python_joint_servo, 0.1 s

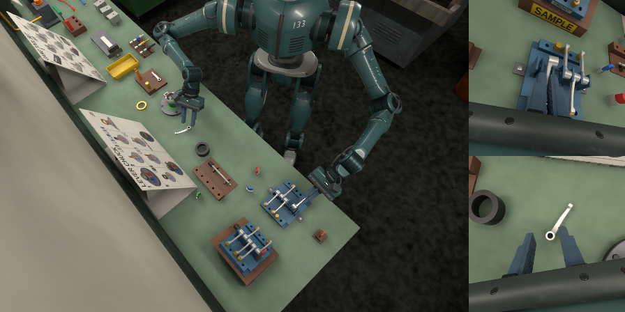R joints 26 67 -37 130 -139 79 57, 439 -300 52, 54 -5 -84, -10 -100 0, 34. L joints 46 44 -40 81 -102 52 -8, 636 238 72, 59 -52 -62, -48 -84 24, 4. Torso joints 435. Base. Camera 977 170 1062, -39 -20 -90, -32 94 -7
right.servo_j([0.462, 1.162, -0.643, 2.263, -2.420, 1.376, 1.001])
right.gripper.move(0.034)
left.servo_j([0.810, 0.768, -0.698, 1.415, -1.776, 0.902, -0.145])
left.gripper.move(0.004)
torso.move(0.435)
base.move(0.000, 0.000, 0.000)

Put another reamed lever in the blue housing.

right.servo_j([0.464, 1.162, -0.642, 2.263, -2.419, 1.378, 1.001])
left.servo_j([0.807, 0.768, -0.697, 1.413, -1.775, 0.898, -0.149])
left.gripper.move(0.000)
